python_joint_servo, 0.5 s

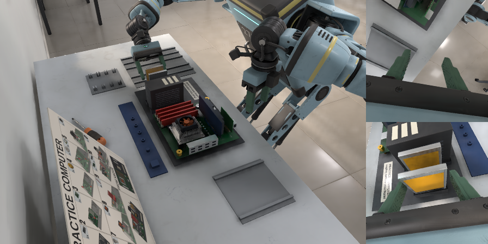R joints 109 46 -87 101 -58 45 -54, 519 -69 83, 0 81 -58, 100 0 0, 81. L joints 139 81 -87 134 107 -103 -15, 345 348 181, 0 0 -100, -94 -35 0, 60. Torso joints 353. Base. Camera 811 910 732, -29 -69 -66, -92 40 -2
right.servo_j([1.896, 0.807, -1.525, 1.764, -1.011, 0.781, -0.947])
right.gripper.move(0.081)
left.servo_j([2.428, 1.410, -1.520, 2.336, 1.871, -1.796, -0.256])
left.gripper.move(0.060)
torso.move(0.353)
base.move(0.000, 0.000, 0.000)

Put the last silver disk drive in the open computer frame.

right.servo_j([1.907, 0.859, -1.496, 1.776, -0.980, 0.832, -0.968])
right.gripper.move(0.085)
